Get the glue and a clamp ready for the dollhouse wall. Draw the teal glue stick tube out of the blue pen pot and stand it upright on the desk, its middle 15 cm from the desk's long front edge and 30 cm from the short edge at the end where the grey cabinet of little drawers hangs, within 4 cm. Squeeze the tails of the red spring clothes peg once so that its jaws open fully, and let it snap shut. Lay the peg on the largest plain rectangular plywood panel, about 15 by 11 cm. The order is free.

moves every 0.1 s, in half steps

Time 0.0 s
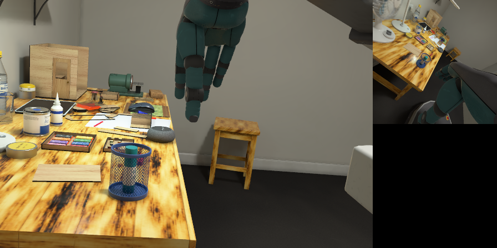C513 R505519365500600500490500599093t515490622i521603619m504605623r487605619l472601598e533475350

R501498502
Rm500499500
Ri498500500m500485501r500493502l500498501
R503498503i496500500m500461494r500464501l501481507
Ri495500500m501442477r501442485l504457503
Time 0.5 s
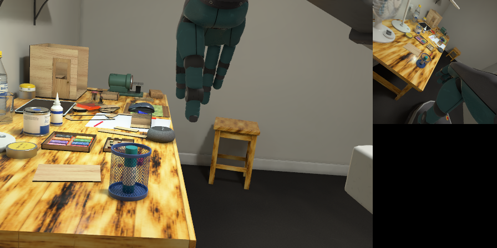C513 R505519365500600500490500599086t515490622i519603619m504579622r487584623l472591603e533475350

Rm502448466r503438464l509439482
Rm502470470r504461461l509451468
Ri499500500m501489483r503483471
Rm501497493r501496487l503492484
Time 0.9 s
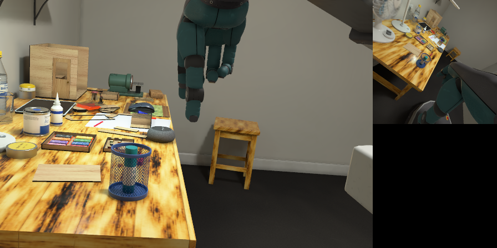C513 R505519365500600500490500599065t515490622i516603619m506537588r491532582l480534575e533475350

Rr500499494l502498494
R498502516500498500500t500504500i500497501l501499497
R494506536500492500500t500508500i500494502l501500498
R489514560500484500500t500510500i500491503
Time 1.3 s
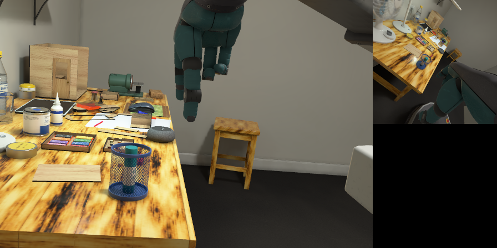C513 R504520370500600500486500599057t515496622i516599620m506537587r491532578l481532571e533475353

R485522584500478500500t500510499i499490502
R483528600500472500500t500510496i499490497
R481532605501466502500t500511489i500490492
R481532605501464502500t500510487i500490486
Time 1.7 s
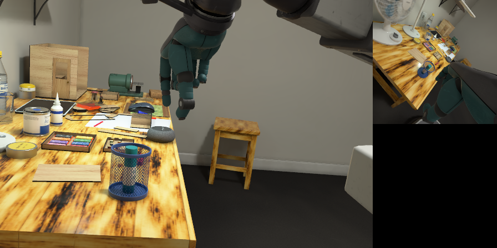C513 R500525388500600500468500595039t515508618i515587618m506537587r491532578l481532571e536481371

R484532601501462502500t501510489i501490487
R483532600501462502500t501509492i501490491
R483532595501462502500t502510495i502490496
R483532593501460502500t501510497i501491499
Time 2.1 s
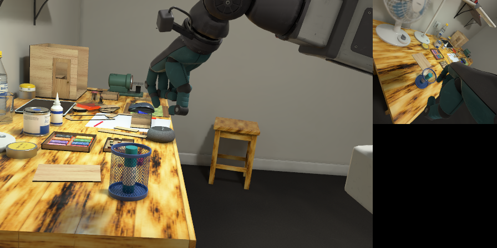C513 R496533411500600500440500580018t517521605i517573605m507536587r491532578l481532571e539487391

R484532591501460502500t501504499i501495500
R484534591501462502500t500503499i500496500
R483534589499462503500t500502500i500497500
R484534591499462503500
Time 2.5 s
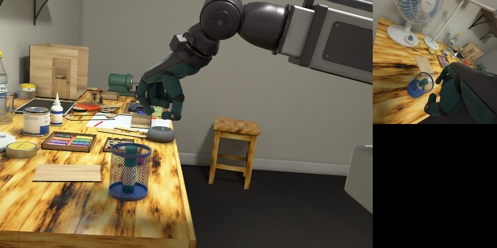C513 R491541429500600499420501560011t517526604i517568605m507536587r491532578l481532571e541493411

R484536592501462502500t500501500
R484538592501462502500t500502498i501496498m500499499r500499498l501500499
R484538591501462502500t500500499i500500499m499500500r500499500l501500500
R483542593501462502500t500501500i500501500
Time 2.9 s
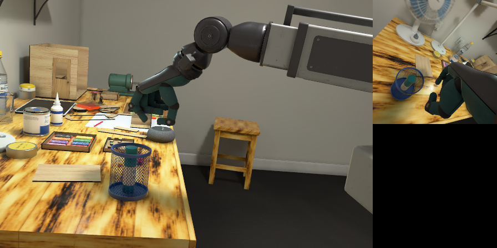C513 R488548445500600500408500539008t517528603i518565604m506536586r491531577l481532570e539499432

R481546599501462502500m500500501
R481548600501464502500
R481548600499466503500
R482550602499468503500
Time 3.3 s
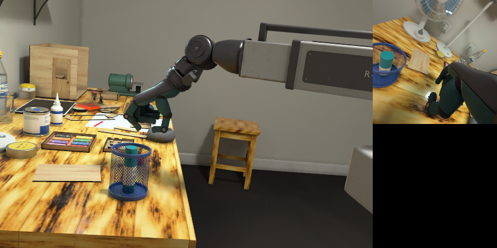C513 R483558466500600500401500512008t517528604i518567605m506536587r491531578l481532571e535508456

R483554600500472500500
R484552592500480500500
R486550581
R488542562
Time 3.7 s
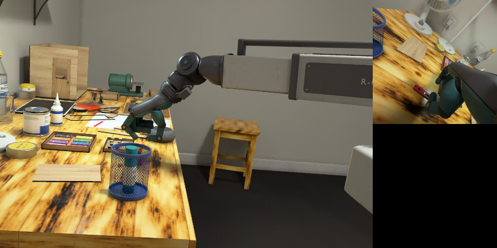C513 R479571487500600499400500498008t517528604i518567605m506536587r491531578l481532571e529517477

R492532545
R496520526
R500508511
hold
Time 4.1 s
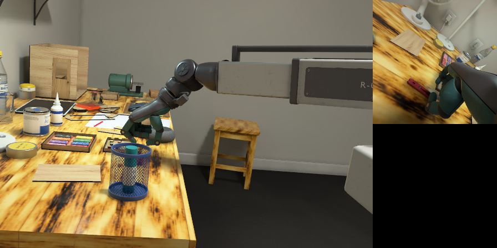C513 R478574492500600499400499498008t517528604i518567605m506536587r491531578l481532571e527521482

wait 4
R501498502
hold
hold
R503500503
R506512504
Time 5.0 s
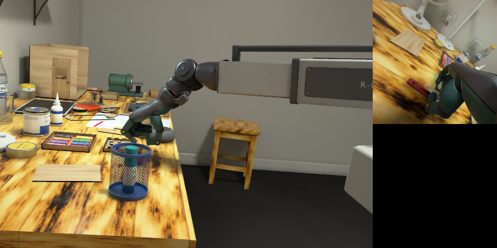C513 R479575492499600499400499498008t517528604i518567605m506536587r491531578l481532571e527521482

R507526506500498500500
R507532506
R505532506
R504526505
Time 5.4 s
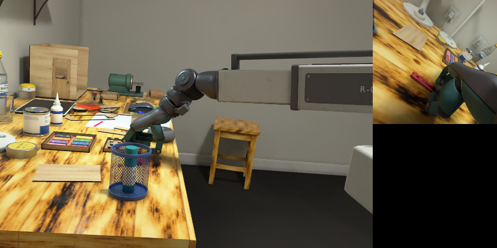C513 R479581493500600499400500497008t517528604i518567605m506536587r491531578l481532571e528527483

R502518504
R501510502
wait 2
R503500501t500502500i500499500
Rt500505500i500495500
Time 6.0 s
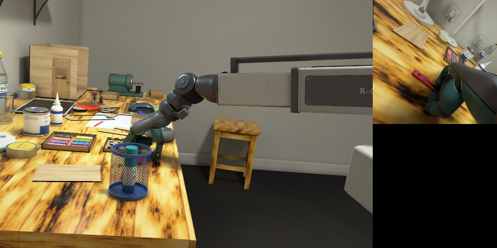C513 R480583493500600499400500497007t517529604i518567605m506536587r491531578l481532571e528529483

hold
Ri500495499
Rt500502500i501495499
R501500502i501495499
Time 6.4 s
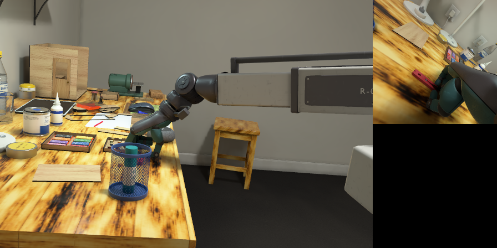C513 R480583493500600499400500497000t517533604i518561604m506536587r491531578l481532571e528529483

Rt500502500i500495499
Rt500499499i500499499
Rt501502498i501498498m500500498r500500497l501500498
Rt501504497i501496497m500498496r501499496l502499496
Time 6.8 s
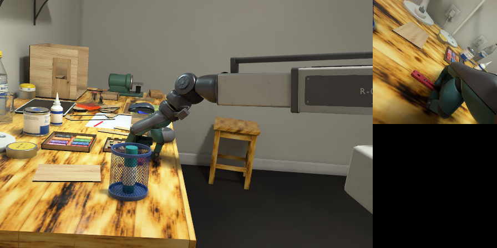C513 R479583493500600499400500497000t518534603i519559603m506536586r491531577l481532570e528529483

Rm500498496r500499496
Rt500505498i501494498m500498496r500499496l502500496
R501498502m500498496r500499496l502500496
R501488502m500498496r500499496l502500496
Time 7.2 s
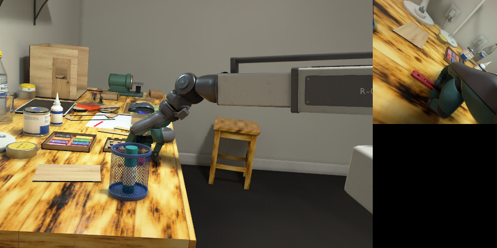C513 R479583493500600499400500497000t518535604i519559604m507533581r492530573l483531564e528529483

R500476500i501494497m500499496r500499496l501499496
R498460496m500499496r500499496l500499496
R495452494m500499496r500499496l500500496
R492456493m500499496r500499496
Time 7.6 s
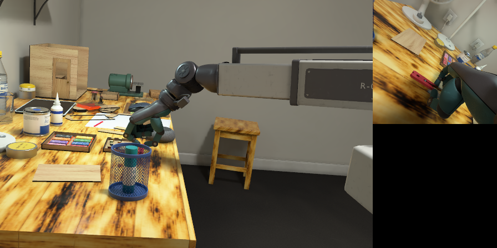C513 R479575491500600500400500497000t518536604i520559604m507532576r492528569l483530559e528523482

R491466491m500499496r500500496l501501498
R495480494
Rm500500497r500500497l500500499
hold
hold
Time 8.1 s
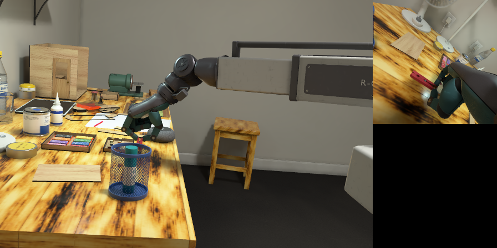C513 R477571490500600500400500497000t518536604i520559604m507531572r492528565l483531557e526519481

R487496490500498500500m500501498r500501498
R471494476500496500500
R453492458500494500500
R437492447501492502500
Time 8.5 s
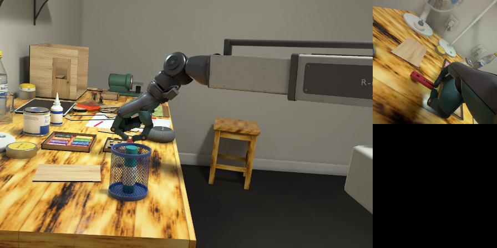C513 R470570483500600500400500494000t518536604i520559604m507532570r492529564l483531557e521518477

R429494440501488502500
R425498435498486501500
R424504433498486501500
R425512435500488500500
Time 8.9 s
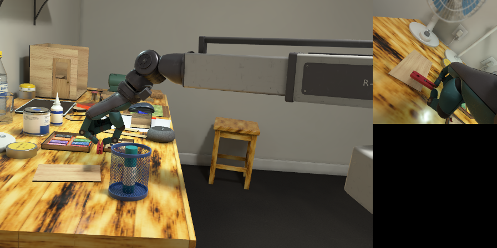C513 R453571469500600500401500484000t518536604i520559604m507532570r492529564l483531557e506518468

R430524437501490502500
R439536446499494503500
R456540461
R475540478
